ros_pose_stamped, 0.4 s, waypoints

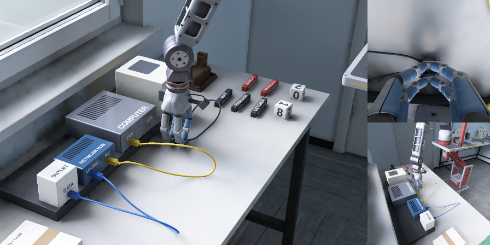R 701 316 766, 0 0 -100, -10 100 0, 5, tips 18 -10 146, 18 11 147, -18 10 146, -18 -10 146. Base. Camera 9 1567 1661, 41 -76 -51, -87 -48 2
pose: {position: {x: 0.7007, y: 0.3159, z: 0.7665}, orientation: {x: -0.048, y: 0.999, z: -0.002, w: 0.001}}
gripper: {position: 0.0050}
thumb: {thumb_x: 0.0184, thumb_y: -0.0103, thumb_z: 0.1465}
index: {index_x: 0.0184, index_y: 0.0106, index_z: 0.1466}
middle: {middle_x: -0.0184, middle_y: 0.0105, middle_z: 0.1465}
ring: {ring_x: -0.0184, ring_y: -0.0102, ring_z: 0.1465}
base: {forward: 0.0000, left: 0.0000, turn_left: 0.000}

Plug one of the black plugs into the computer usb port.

pose: {position: {x: 0.6925, y: 0.3150, z: 0.7691}, orientation: {x: -0.050, y: 0.999, z: -0.001, w: 0.000}}
gripper: {position: 0.0054}
thumb: {thumb_x: 0.0184, thumb_y: -0.0106, thumb_z: 0.1466}
index: {index_x: 0.0184, index_y: 0.0110, index_z: 0.1467}
middle: {middle_x: -0.0184, middle_y: 0.0104, middle_z: 0.1463}
ring: {ring_x: -0.0184, ring_y: -0.0105, ring_z: 0.1466}
base: {forward: 0.0000, left: -0.0001, turn_left: 0.000}
